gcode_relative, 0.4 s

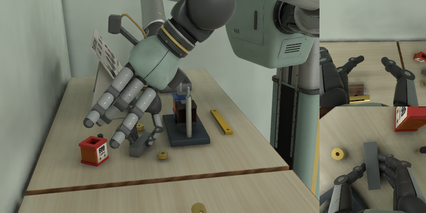R 566 126 27, 27 23 -94, 70 -72 3, 25, tips 0 -23 145, 23 20 147, 0 20 147, -23 21 146. L 753 543 295, 67 -26 -69, -36 -93 1, 41, tips 0 30 144, 23 -101 130, 0 -29 146, -23 -102 130. Base. Camera 881 1134 517, -33 -88 -34, -93 37 -5

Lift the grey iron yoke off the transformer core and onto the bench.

T1 G91 G1 X-0.2 Y0.2 Z-0.4 A0.1 B0.0 C0.4 S29.2
T1 M100 (thumb) 0.0 -6.9 1.0
T1 M100 (index) 0.0 5.5 0.8
T1 M100 (middle) 0.0 5.6 0.8
T1 M100 (ring) 0.0 5.2 0.9
T2 G91 G1 X0.0 Y0.0 Z0.0 A0.0 B0.0 C0.0 S42.1
